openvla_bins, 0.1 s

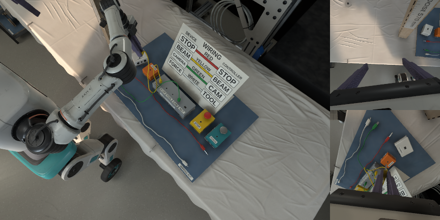R -124 -289 919, 34 44 83, 30 -89 34, 13. L -635 -473 835, 16 11 98, 83 53 -20, 128. Base. Camera 976, 0 -36 -93

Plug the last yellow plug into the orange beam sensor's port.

133 130 137 124 138 118 0 128 128 128 128 128 128 255 128 128 128
